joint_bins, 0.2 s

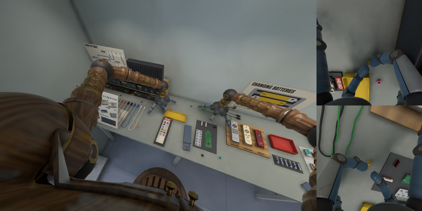R joints 41 79 -110 83 81 -69 -109, 740 -257 39, 0 1 -100, -90 44 0, 17, tips 0 -19 163, 144 0 159, 0 18 163, -146 0 158. L joints 36 85 -121 89 84 -59 -78, 696 202 16, 0 0 -100, 70 72 0, 7, tips 0 13 163, 144 0 160, 0 -14 163, -146 0 158. Torso joints 400. Base. Head 20 52. Camera 110 26 838, 58 21 -79, 34 -94 0

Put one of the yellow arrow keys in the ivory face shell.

128 128 128 128 128 128 128 22 128 128 128 128 128 128 128 128 128 128 128 128 128 127 128 127 127 128 128 10 128 128 128 128 128 128 128 128 128 128 128 128 128 128 128 128 128 128
